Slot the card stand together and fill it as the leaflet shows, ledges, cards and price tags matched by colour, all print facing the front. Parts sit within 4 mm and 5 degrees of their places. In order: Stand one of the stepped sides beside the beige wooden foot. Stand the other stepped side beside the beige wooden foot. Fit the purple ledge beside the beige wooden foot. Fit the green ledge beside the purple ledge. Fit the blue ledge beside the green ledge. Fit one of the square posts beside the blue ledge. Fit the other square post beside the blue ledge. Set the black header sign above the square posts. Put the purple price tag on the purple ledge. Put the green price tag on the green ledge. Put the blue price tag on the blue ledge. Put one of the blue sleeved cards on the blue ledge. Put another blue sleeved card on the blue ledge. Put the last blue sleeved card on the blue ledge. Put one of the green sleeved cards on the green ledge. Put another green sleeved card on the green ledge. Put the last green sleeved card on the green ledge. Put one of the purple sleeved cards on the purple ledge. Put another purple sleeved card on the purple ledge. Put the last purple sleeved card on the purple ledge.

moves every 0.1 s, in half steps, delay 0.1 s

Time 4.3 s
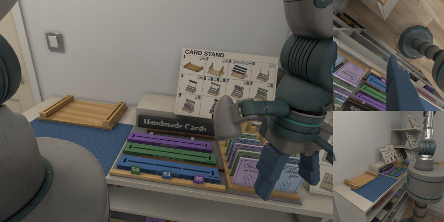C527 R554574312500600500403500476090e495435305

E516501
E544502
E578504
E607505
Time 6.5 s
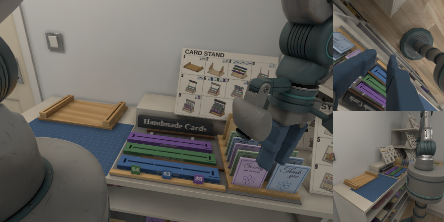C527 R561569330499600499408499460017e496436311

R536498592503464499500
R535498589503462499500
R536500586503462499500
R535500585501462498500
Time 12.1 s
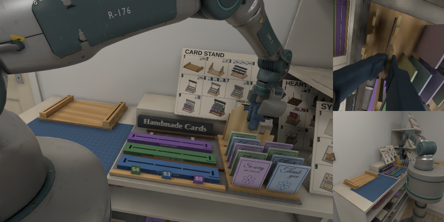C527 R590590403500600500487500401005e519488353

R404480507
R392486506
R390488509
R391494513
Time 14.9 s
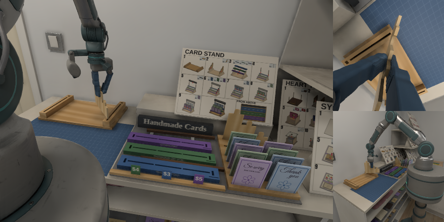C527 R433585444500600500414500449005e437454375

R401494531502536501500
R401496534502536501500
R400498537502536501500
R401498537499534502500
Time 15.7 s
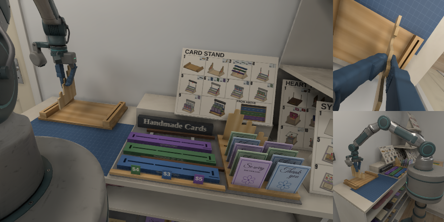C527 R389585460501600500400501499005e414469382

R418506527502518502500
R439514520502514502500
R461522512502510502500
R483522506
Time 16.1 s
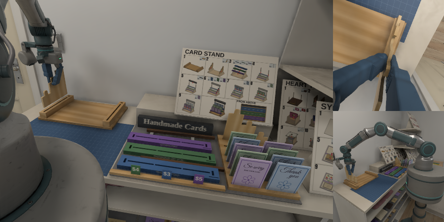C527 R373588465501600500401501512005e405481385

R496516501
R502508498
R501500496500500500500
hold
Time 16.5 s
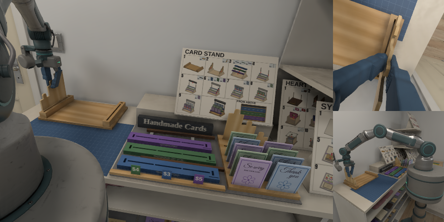C527 R371591466500600501401500513005e404485386

R502496498
hold
hold
R504496499
R506496499
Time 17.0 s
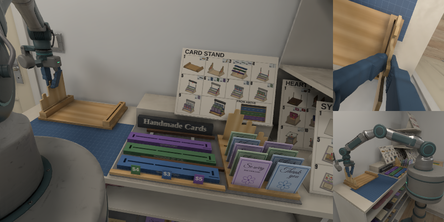C527 R371591466500600500401500513005e403485386

R506498499
hold
hold
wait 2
R504500499
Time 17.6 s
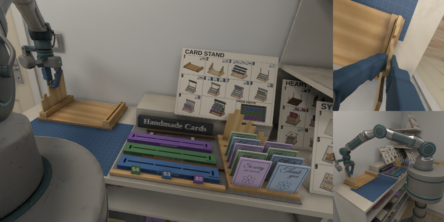C527 R372592466500600500401500513005e404485386

R506502499
R506504499
R504504497
R504504497
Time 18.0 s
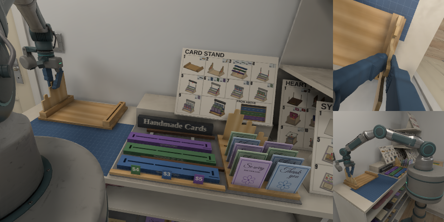C527 R372593466500600500401500513005e404486386

R502504498
R504504497
R504508497
R504508497
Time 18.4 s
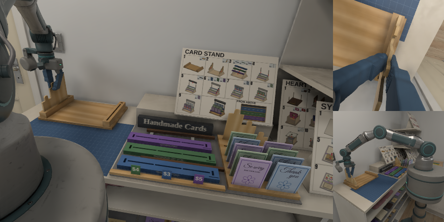C527 R372594466500600500401500514005e404487387

R504508497
R504506497
R504506497
R502506498
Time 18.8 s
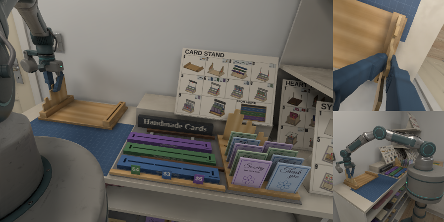C527 R372597466500600500401500514005e404488387

R502508498
R502508498
R502506498
R504504497
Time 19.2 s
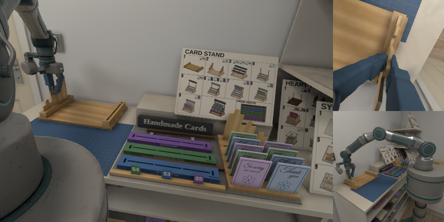C527 R372599466500600500401500514005e404489388

R504504497
hold
hold
R502498498500500500514
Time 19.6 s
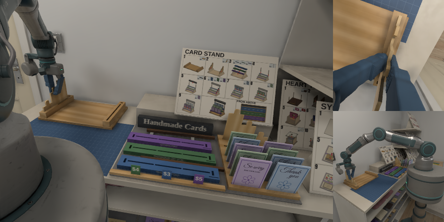C527 R372600466500600500401500514005e404490388

R502498498500500500510
hold
hold
hold
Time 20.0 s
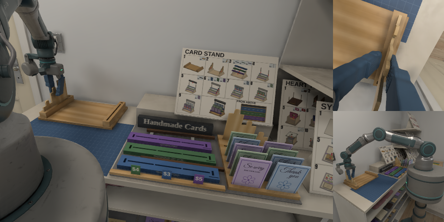C527 R372600466500600500401500514016e404490388

hold
R500496498
R498486498
R500470498
R500448498
R502430498
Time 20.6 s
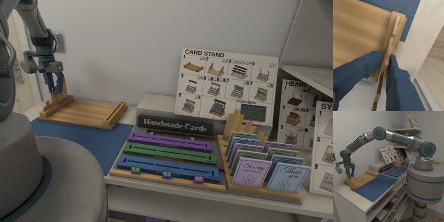C527 R372596466500600500401500514016e404489387

R507434495
R519452489502500500500
R540482484504500499500
R560508484506500499500
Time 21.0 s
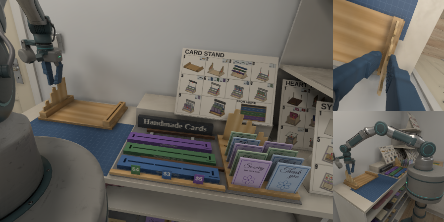C527 R374585465500600502401500514016e405480384

R578524497508500499500
R585526518510500499500
R584526541512500498500
R576526556512500498500
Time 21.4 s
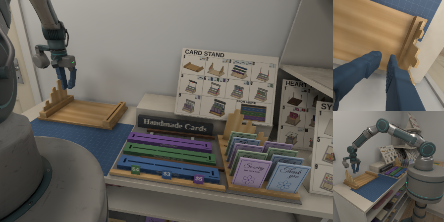C527 R391590467501600508401500514016e412474384

R568524567512500496500
R561520574514500496500
R555526575514500498500
R553536576514500498500
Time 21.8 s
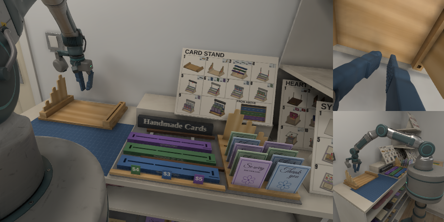C527 R405596483503599517401500513016e420482390

R541548561512500498500
R528556543510500499500
R513554524508500499500
R505546509506500499500
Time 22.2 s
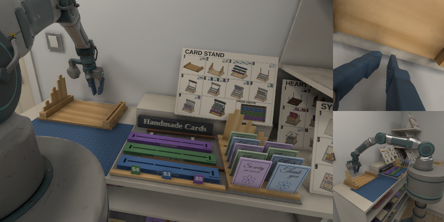C527 R413607495503597523401500513016e424498396

R500532502506500499500
R500520498
hold
R499500496
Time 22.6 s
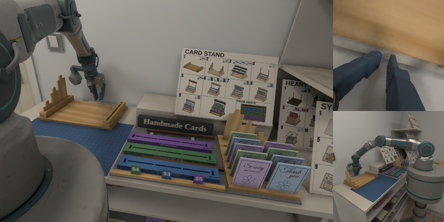C527 R414614496504597526401500513016e424504397

hold
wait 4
R497496496
hold
hold
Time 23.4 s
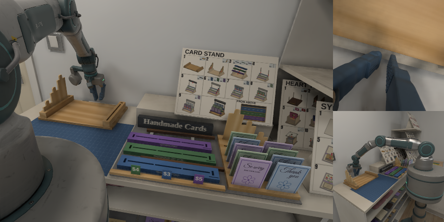C527 R414614496504597526401500513016e424504397

hold
R500506502
R501516508
R501522506
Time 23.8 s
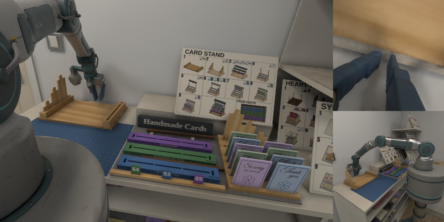C527 R413615496504596526401500513016e424506397

R500518500
R499510490
R497500480
R498496474
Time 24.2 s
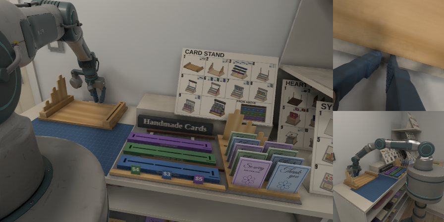C527 R413619497504597526401500513016e424510397

R498498468
R497500466
R495502464
R496498474
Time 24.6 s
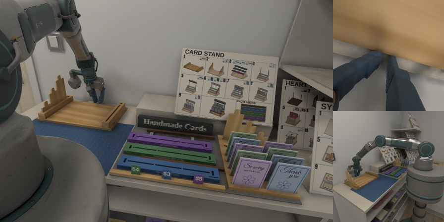C527 R413618494503596527401500514016e424503397

R498494488
hold
R499496494
hold
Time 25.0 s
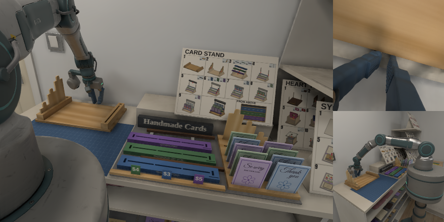C527 R413618492504596526401500514016e423501396

hold
R499482494
R503468492
R518454485498496500500
R539452477498492498500
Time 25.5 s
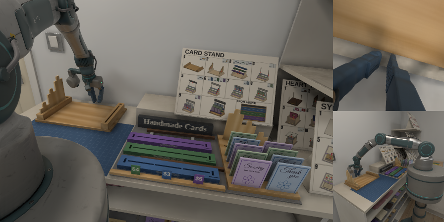C527 R413615491504596526401500513016e424498396

R565452468498490498500
R582458455498486498500
R592466448496484498500
R593470445496482498500
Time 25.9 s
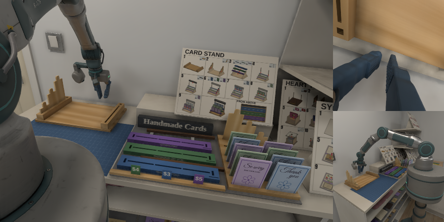C527 R426605484503597525400501505016e431484392

R591470446496480498500
R589468448496480498500
R589468449494478496500
R590466449494476495500
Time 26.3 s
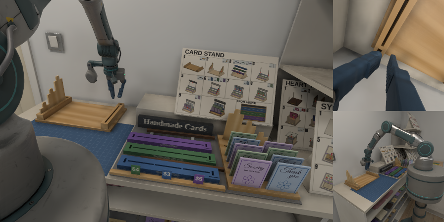C527 R446599473500597524400502491016e443472387

R589466444494476497500
R591466443495476497500
R590466444495474497500
R589468445495474496500
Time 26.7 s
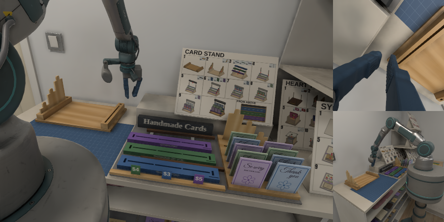C527 R466592462498598520404504472016e455463380

R589470447495474496500
R590472449495472496500
R591472448495472496500
R593468446496472495500
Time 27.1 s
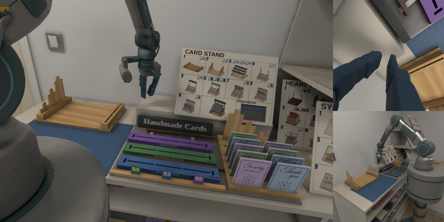C527 R486586451496599517412505453016e466457373

R594466447496472495500
R593468450493472495500
R593470453494472495500
R593472454495472496500
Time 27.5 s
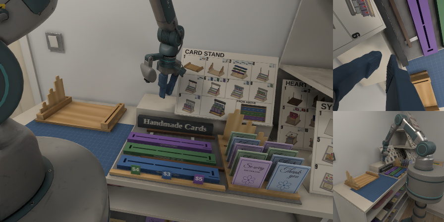C527 R507580440496599513424505435016e476454366

R596472454496474496500
R595472453496474496500
R596474456496474495500
R597478460496474495500
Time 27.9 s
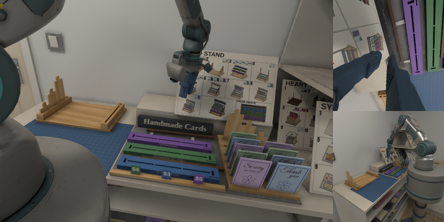C527 R526575431496599509438505422016e486455361

R599482460495474496500
R598484462495476496500
R602486466497476495500
R604490468497478495500
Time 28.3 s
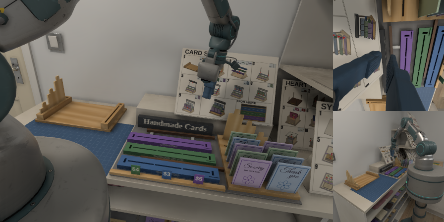C527 R550570422496600505457503410016e496459357

R604496474496480495500
R603502479497480497500
R603510485497480497500
R600520486499482496500
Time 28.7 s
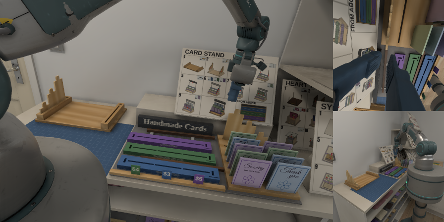C527 R574570416498600502473501404016e508472356

R584538488499486496500
R563554489499488496500
R533558494499492496500
R512552496499494496500
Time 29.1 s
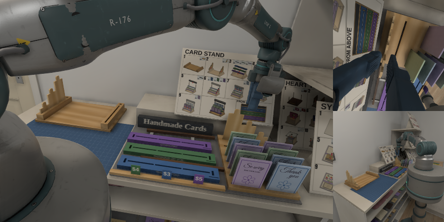C527 R593578414499600500485500401016e519496357

R500534498
R496518497
R496506497
hold
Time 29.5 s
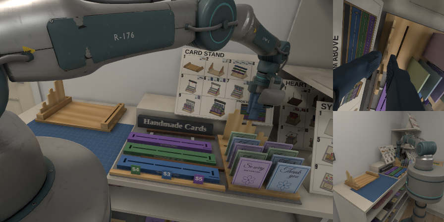C527 R595587414500600500487500401016e520502358

hold
hold
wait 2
R493498495
hold
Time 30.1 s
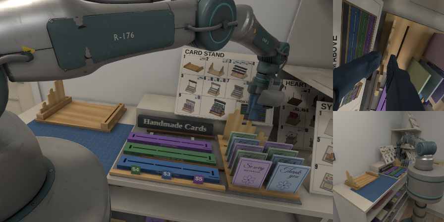C527 R595587414500600500487500401016e520502358

hold
hold
R496506497
R495516495
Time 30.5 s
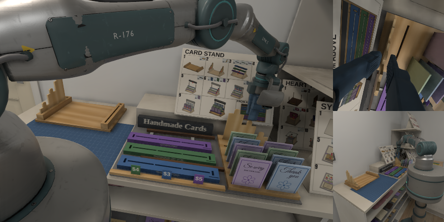C527 R594587414500600500487500401016e520501358

R497530494
R499540494
R497544496
R496538499
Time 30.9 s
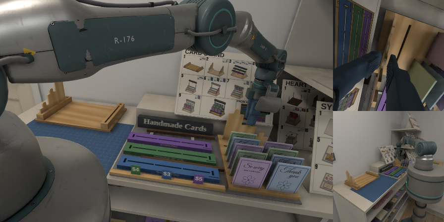C527 R594594414500600500487500401016e520506358

R494528501
R496516501
R496506499
R496500497
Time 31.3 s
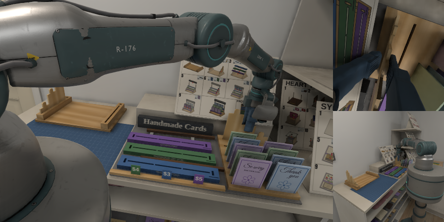C527 R594601415500600500487500401016e521511359

hold
R497496496500500500484
hold
hold
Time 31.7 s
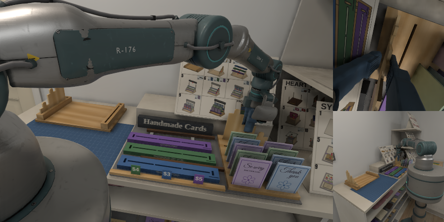C527 R594601415500600500487500401016e521512359

hold
hold
hold
hold
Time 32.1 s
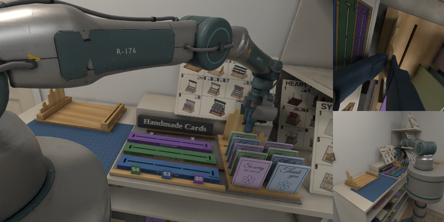C527 R594602415500600500487500401005e521513359

hold
R495484493
R495472493
R495454495
R493442493
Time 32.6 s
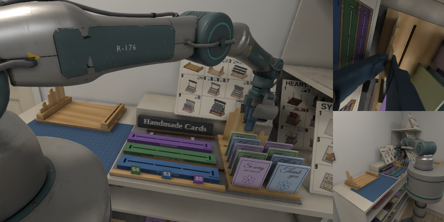C527 R594599415500600500487500401005e520510359

R475434493500506500500
R452434490500512500500
R426440489500516500500
R406452486500520502500
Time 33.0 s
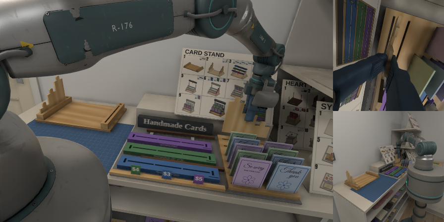C527 R590587414501600500483500402005e517493358

R396460490500522502500
R393464492499526502500
R392470501499528502500
R392474507499530503500
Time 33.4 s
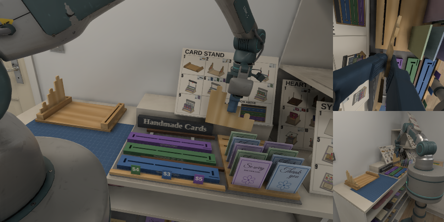C527 R568578412501600500466501406005e505468356

R390480512499532503500
R388482518499532503500
R390486522501532502500
R394488525500534500500
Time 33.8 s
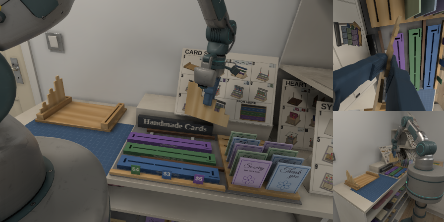C527 R545574415501600500445500417005e492455356

R396492529498536501500
R397494531500536503500
R398496532501536501500
R400496533502536501500
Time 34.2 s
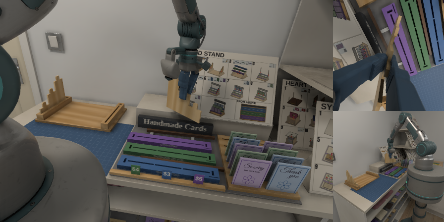C527 R522573422501600499424500435005e480449359

R398500536502536501500
R397502538502536501500
R396500536501534503500
R396496534501534503500
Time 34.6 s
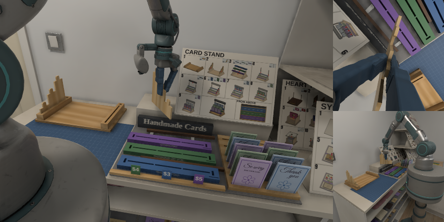C527 R500573430501600500409501458005e469448363

R396496535502534501500
R396498537500532500500
R398502537500530502500
R400508535502528502500
